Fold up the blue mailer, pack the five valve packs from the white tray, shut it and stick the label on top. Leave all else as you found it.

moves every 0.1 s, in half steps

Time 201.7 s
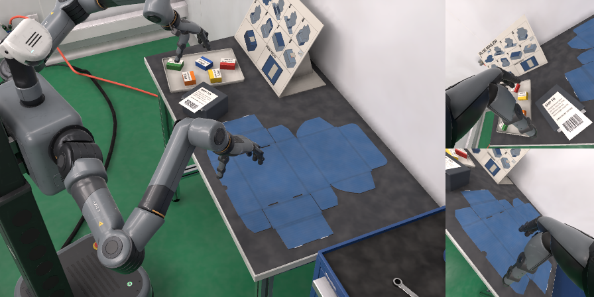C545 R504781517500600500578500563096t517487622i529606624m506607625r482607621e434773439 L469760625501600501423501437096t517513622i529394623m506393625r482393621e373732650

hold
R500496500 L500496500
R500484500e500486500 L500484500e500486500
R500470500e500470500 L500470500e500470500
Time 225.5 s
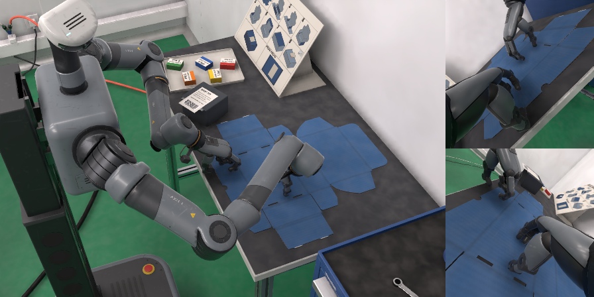C545 R537812526501600500463500593052t517512624i527580625m506581624r484581621e490761440 L493814542510599502402510482025t517482607i527426609m506456575r487460567e432763622

R501512498m500501501
Rt499501500 L502506501501498498500
hold
Ri500502501
Rm500502501
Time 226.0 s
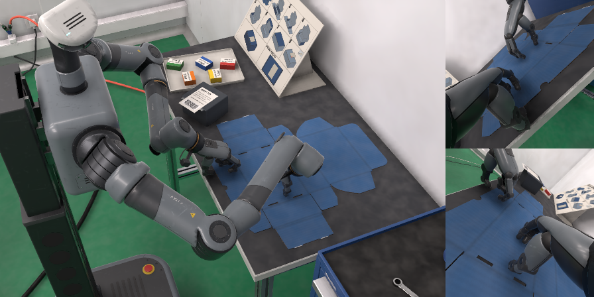C545 R537812526501600500463500593052t517512624i527580625m506581625r484581621e490760440 L493815542511599503403512480025t517482607i526426609m506456575r487460567e432765621

Ri500502500
Rt500501500m500502500
R500514500 L504500502
hold
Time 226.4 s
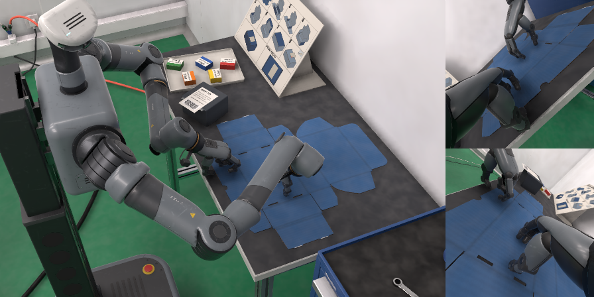C545 R537812526501600500463500593052t516513624i527581625m506581624r484581621e490760440 L493815542511599503403512480025t517482607i526426609m506456575r487460567e432765621

hold
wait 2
L502502501
L503504499
L503506499
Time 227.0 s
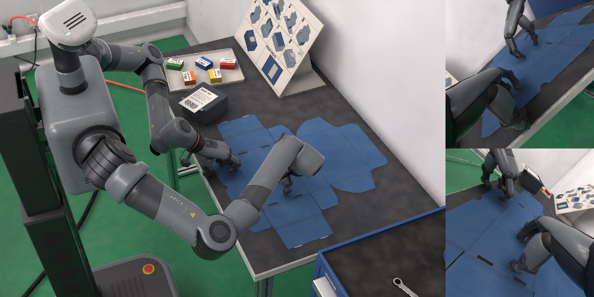C545 R537812526501600500463500593052t517513624i527581625m506581624r484581621e490760440 L493815542511599503403512480025t517482607i526426609m506456575r487460567e432765621

hold
L502504501
hold
L504504502
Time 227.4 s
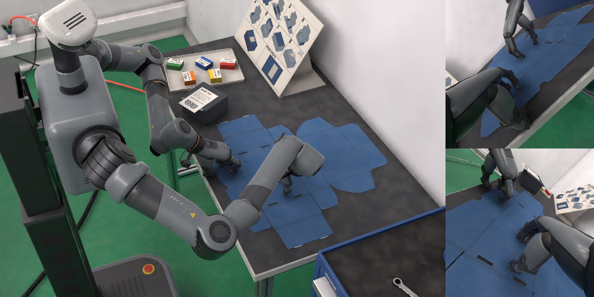C545 R537812526501600500463500593052t517513624i527581625m506581624r484581621e490760440 L493816542511599503403512480025t517482607i526426609m506456575r487460567e432765620

Rt501500500
L502502501
hold
Rm500502501
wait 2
L502502501
L504504502
Ri500501501 L505504503
L507504504
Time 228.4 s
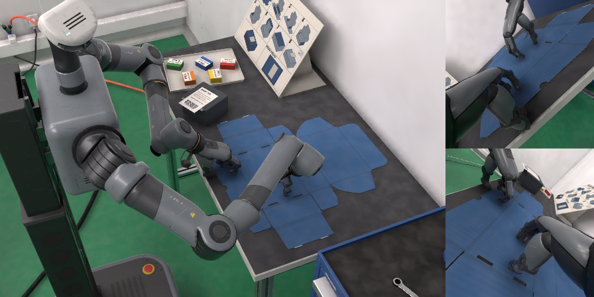C545 R537812526501600500463500593052t517512623i527581625m506581625r484581621e490760440 L494816542511599503403512480025t517483607i527426609m506456575r487460567e431765621

L507504504
L507504504
L507504504
L509504505
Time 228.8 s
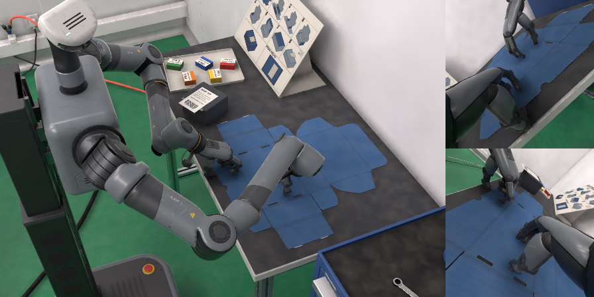C545 R537812526500600501463499593052t517512623i527581625m506581625r484581621e490761440 L494816542511599503403512480025t517483607i526426609m506456575r487460567e432765621

Ri500502500 L509502505
L509502505t499499501
L509504505
Ri500502499 L511504505
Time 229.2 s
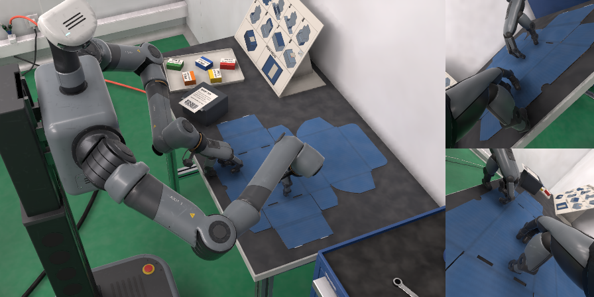C545 R537812526501600501463499593052t517513623i527581625m506581625r484581621e490761440 L495816542511599503403511480026t517484608i526426609m506456575r487460567e432765621

Rm500501500 L504502502500500500500
L502502501t500497499
Ri500499500
Rt500501500
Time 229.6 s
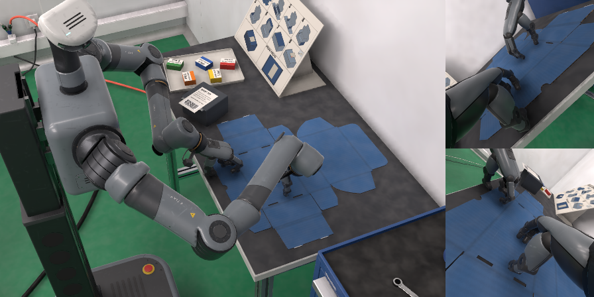C545 R537812526501600500463500593053t517512623i527582624m506581624r484581621e490761440 L495816542511599502403512480026t517483608i526426609m506456575r487460567e432765621

hold
Lt500497499
Ri500498501
hold
L505500503
Ri500498500 L505496503
L506494501
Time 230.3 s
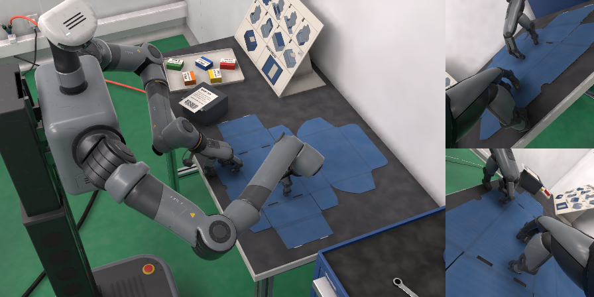C545 R537812526500600501464499593053t517512623i527582625m506582625r484581621e490761440 L495816542511599502403511480025t517483608i527426609m506456575r487460567e431765621

Rt499502501i500498500 L504494500
R499514497i500498500 L504492500
L506490501
L505488503
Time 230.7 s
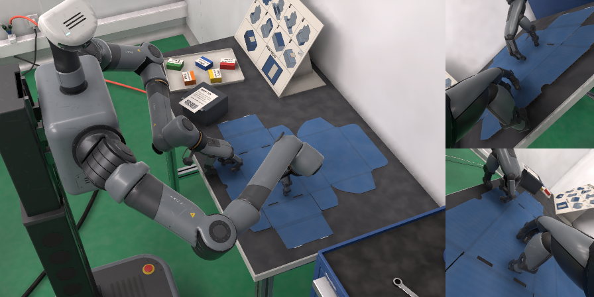C545 R537812526501600500464500593053t517512624i527581625m506582625r484581621e490760440 L495814543511599503403512480025t517482608i526426609m506456575r487460567e432765621

Rt500501500i500498500 L504488502
Rt500501499m500500501 L504490500t500501500
L504492500
hold
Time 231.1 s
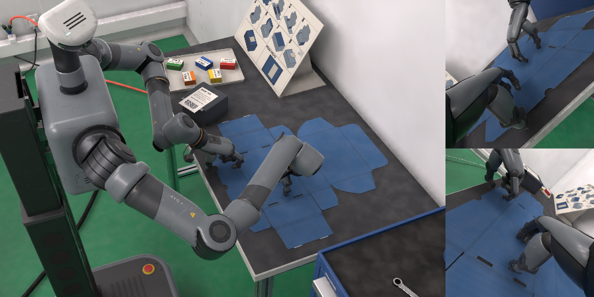C545 R537812526501600500464500593052t517512624i527581625m506582625r484581621e490761440 L496812543511599502403512480024t517481607i526426609m506456575r487460567e432764621

Rm500499500 Lt500501500
Rt500502500
hold
Lt500503500i500497500
L503502499499498502500
L503504499500496504500t500503501i500497501
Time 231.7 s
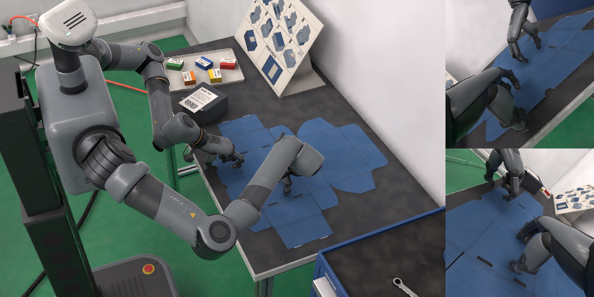C545 R537812526501600501464499593052t517512623i527581625m506581625r484581621e490761440 L496812543511599502403511480027t517483607i527424609m506456575r487460567e432764621

L503506499499492506500t500505504i500495504
L502506501499492506500t500503503i500497503
Ri500498499 L500506500499492506500t500504505i500495506
L502502501498494504500t500503503
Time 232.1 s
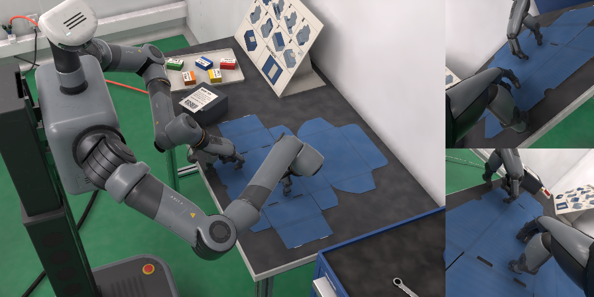C545 R537812526501600501464500593052t517512623i527581625m506581625r484581621e490761440 L495813543506600502404507474034t517488611i527419613m506456575r487460567e433765619

L503502499t500503503i500498503
Ri500501500
hold
Ri500502500
Ri500501500
L504502500501498498500
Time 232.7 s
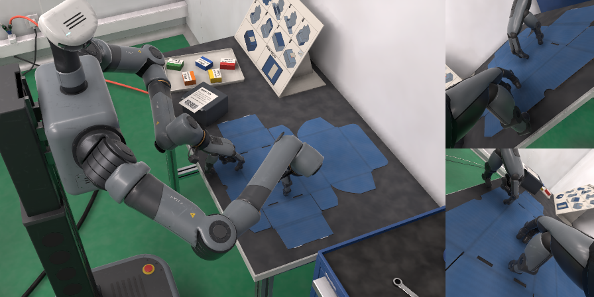C545 R537812526501600500463500593052t517512623i527580624m506582624r484581621e490761440 L495813543506600502404506473038t517491614i527417616m506456575r487460567e433766619

Ri500500501 L506504501502496496500
L505506503503496495500
L505506503503496495500
Ri500501500m500498500
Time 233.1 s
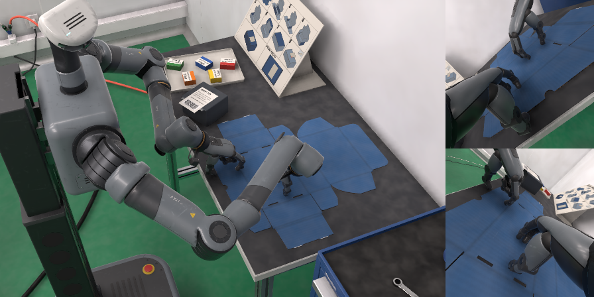C545 R537812526501600501463500593052t517513623i527580625m506582625r484581621e490761439 L496814543509600503405510470038t517491614i527417616m506456575r487460567e433766618

hold
hold
L502502501
L502504501
Rt500502501
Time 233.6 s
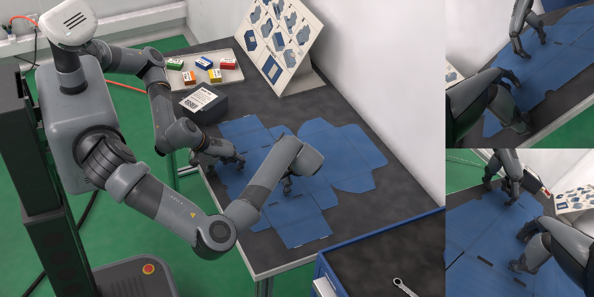C545 R537812526501600500464500593052t517513623i527581624m506582624r484581621e490761440 L496814543510599504405510470038t517491614i527417616m506456575r487460567e433767618

L502504501
L502506501
Lt500500501
Rt501501500
hold
Rm500499501
